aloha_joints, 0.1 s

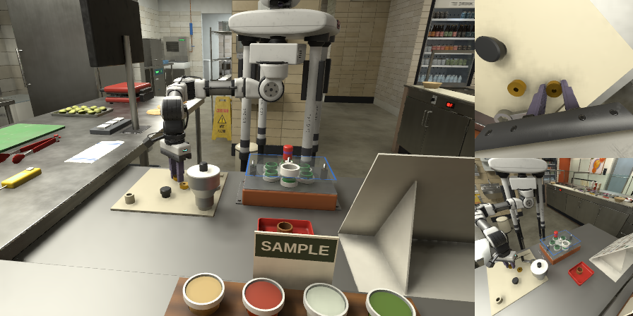R joints 73 89 -93 104 -92 88 -125, 706 -177 15, 0 0 -100, -41 -91 0, 29. Torso joints 639. Base. Camera 1449 338 418, -87 -35 -36, -38 93 1
[1.271, 1.555, -1.617, 1.816, -1.598, 1.529, -2.177, 0.26, 0.639, 0.000, 0.000, 0.000]

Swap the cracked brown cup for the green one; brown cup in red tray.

[1.271, 1.556, -1.610, 1.817, -1.595, 1.536, -2.177, 0.17, 0.639, 0.000, 0.000, 0.000]
